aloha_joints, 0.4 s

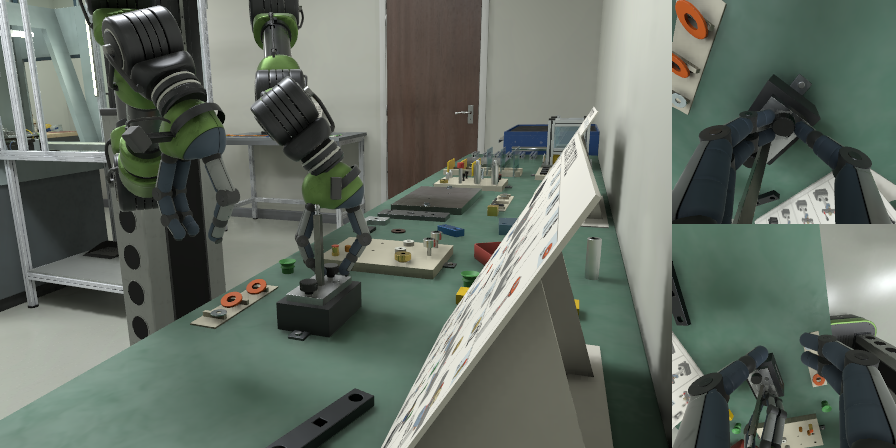R joints 33 16 117 21 -97 156, 504 -452 161, 0 0 -100, -100 -1 0, 35, tips 0 -26 145, 12 26 147, -12 26 147. L joints -50 50 42 -37 -88 -87, 567 -262 69, 3 -12 -99, 75 66 -6, 20, tips 0 19 145, 12 -18 147, -12 -16 146. Torso joints 648. Base. Camera 1011 -900 313, -55 81 -23, 83 56 -3
[-0.866, 0.880, 0.733, -0.641, -1.529, -1.512, 0.16, 0.000, 0.019, 0.145, 0.012, -0.018, 0.147, -0.012, -0.016, 0.146, 0.579, 0.284, 2.037, 0.365, -1.697, 2.719, 0.28, 0.000, -0.026, 0.145, 0.012, 0.026, 0.147, -0.012, 0.026, 0.147, 0.648, 0.000, 0.000, 0.000]

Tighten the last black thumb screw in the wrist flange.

[-0.846, 0.788, 0.906, -0.568, -1.366, -1.891, 0.00, 0.000, 0.009, 0.142, 0.012, -0.008, 0.143, -0.012, -0.008, 0.143, 0.579, 0.284, 2.039, 0.365, -1.698, 2.720, 0.28, 0.000, -0.026, 0.145, 0.012, 0.025, 0.147, -0.012, 0.026, 0.147, 0.648, 0.000, 0.000, 0.000]
